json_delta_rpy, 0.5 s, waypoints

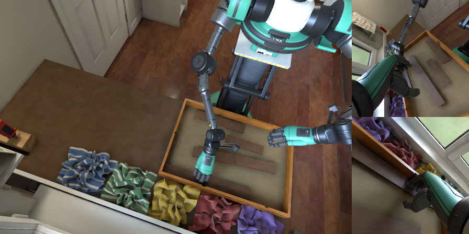R 644 -112 762, 2 0 -100, 100 3 2, 42, tips 15 19 124, 21 77 125, 4 75 125, -12 75 122, -28 77 109. L 494 124 1001, 0 0 -100, -1 100 0, 71, tips 15 -4 124, 21 -90 125, 4 -89 125, -12 -89 121, -27 -90 109. Base. Camera 943 -235 1764, -47 -8 -88, -30 95 7

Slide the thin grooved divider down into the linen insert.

{"right": {"position": {"x": -20.9, "y": -1.3, "z": -4.4}, "rotation": {"roll": -0.1, "pitch": 0.7, "yaw": -0.1}, "grip": 0.41, "thumb": {"thumb_x": 0.1, "thumb_y": -0.1, "thumb_z": 0.0}, "index": {"index_x": -0.9, "index_y": -4.7, "index_z": 0.1}, "middle": {"middle_x": 0.0, "middle_y": -2.2, "middle_z": -0.1}, "ring": {"ring_x": 0.0, "ring_y": -0.1, "ring_z": 0.0}, "little": {"little_x": 0.1, "little_y": -0.1, "little_z": 0.0}}, "left": {"position": {"x": 0.4, "y": -0.2, "z": -0.1}, "grip": 0.74, "thumb": {"thumb_x": -0.7, "thumb_y": -0.2, "thumb_z": -0.1}, "ring": {"ring_x": 0.0, "ring_y": -0.2, "ring_z": 0.0}, "little": {"little_x": -0.3, "little_y": -1.2, "little_z": 0.1}}, "base": {"forward": 0.2, "left": -0.5, "turn_left": -0.1}}
